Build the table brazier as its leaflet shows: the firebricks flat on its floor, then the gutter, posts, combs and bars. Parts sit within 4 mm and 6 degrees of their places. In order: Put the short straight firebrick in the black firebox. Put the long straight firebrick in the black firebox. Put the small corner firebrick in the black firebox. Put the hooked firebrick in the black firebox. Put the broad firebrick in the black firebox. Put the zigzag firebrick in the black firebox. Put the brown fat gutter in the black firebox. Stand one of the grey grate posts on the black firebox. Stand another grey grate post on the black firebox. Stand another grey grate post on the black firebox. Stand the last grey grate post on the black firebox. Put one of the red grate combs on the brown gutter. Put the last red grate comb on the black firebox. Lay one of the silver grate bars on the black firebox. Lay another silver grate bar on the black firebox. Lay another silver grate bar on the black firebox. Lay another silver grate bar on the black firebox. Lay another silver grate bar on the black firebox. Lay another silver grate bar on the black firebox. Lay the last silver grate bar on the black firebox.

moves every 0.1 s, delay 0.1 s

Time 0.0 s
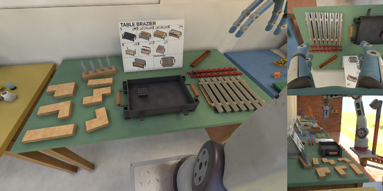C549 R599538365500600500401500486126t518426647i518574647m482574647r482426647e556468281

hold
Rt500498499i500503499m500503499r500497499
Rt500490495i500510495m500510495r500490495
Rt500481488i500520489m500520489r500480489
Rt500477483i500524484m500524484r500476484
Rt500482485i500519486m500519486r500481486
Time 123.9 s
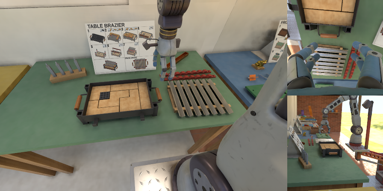C549 R521579360500600500478500598090t519447647i518553647m482553646r482447646e539467282

R504502509500498500500t500502500i500498500m500498500r500502500
R508504517500497500500t500504500i500495500m500495500r500505500
R512505525500495500500t500509500i500489500m500488500r500512500
R517507534500493500500t500501500i500498500m500498500r500502500
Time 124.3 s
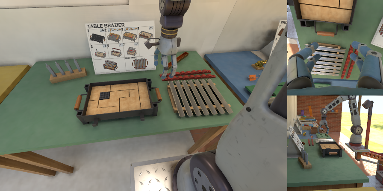C549 R523580366500600500474500597083t519450646i518550647m482550646r482450646e539468285

R521508539500492500500t500502500i500493500m500493500r500506500
R522509542500491500500t500509500i500484499m500484499r500516499
R521510543501491500500t500499500i500499500m500499500r500501500
R521510544501491500500t499500500i500504500m500504500r500497500
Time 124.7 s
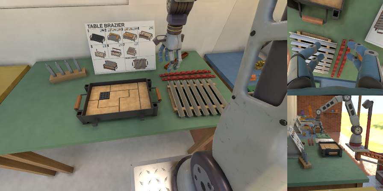C549 R532584382500600499463501593063t519458647i518537646m482537646r482463646e540473299

R521509545501491499500t500501500i500504500m500504500r500496500
R522509546500490499500
R522510545500490500500t500501500i500498500m500498500r500502500
R522512546501491500500t500503500i500497500m500498500r500502500
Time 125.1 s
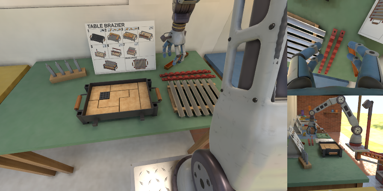C549 R541588401500600499450501587067t518458647i518542646m482541646r482459646e542481315

R523512546501491500500t500505500i500494500m500494500r500506500
R523513545500491500500t500515498i500480497m500480497r500520497
R522513544501491500500t500501500i500498500m500498500r500502500
R520515542501492500500t500500501i500502501m500502501r500498501
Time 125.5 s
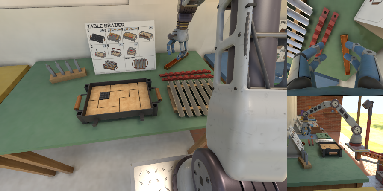C549 R550593420500600499439501579046t518468646i518529645m482529645r482471645e547494331

R520518541501493499500t500498500i500505501m500505501r500495501
R519523539501494499500t500501500
R517526536501495500500
R514526530500497500500
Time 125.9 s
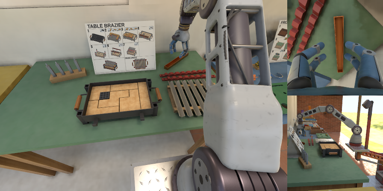C549 R558601437500600500431500573052t518465646i518534646m482534646r482466646e551511345

R510523523500498500500
R506516515
R503510510501499500500
R501504505
